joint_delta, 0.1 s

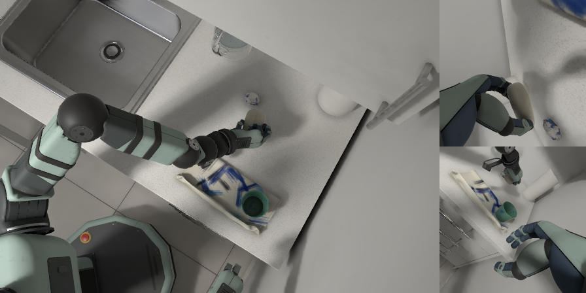R joints 141 34 61 113 44 -15 -44, 474 -66 1051, 0 0 -100, 74 67 0, 37, tips 12 15 105, 20 64 105, 5 64 106, -8 34 55. L joints 135 18 21 98 32 25 -67, 647 295 981, 40 68 -61, -87 50 -1, 48, tips 12 -8 104, 21 -70 105, 5 -68 105, -9 -36 47. Torso joints 675. Camera 484 9 1963, 6 25 -97, 97 -24 0

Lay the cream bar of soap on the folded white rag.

R500500500500500500500499t500500500i500499500m500500500r500500500 L527484538587575535577485t500486498i499507499m500506499r500500500
